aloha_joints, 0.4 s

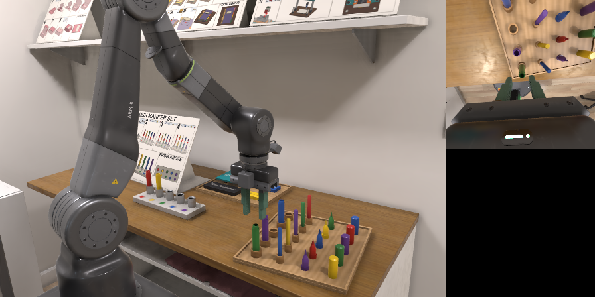R joints 12 26 105 1 49 -12, 421 -139 129, 0 1 -100, 0 -100 -1, 36. Torso joints 480. Base. Camera -268 -615 529, 74 61 -27, 63 -78 -4
[0.203, 0.455, 1.836, 0.010, 0.852, -0.212, 0.33, 0.480, 0.000, 0.000, 0.000]

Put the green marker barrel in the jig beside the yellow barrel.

[0.212, 0.553, 1.879, 0.004, 0.710, -0.218, 0.33, 0.480, 0.000, 0.000, 0.000]
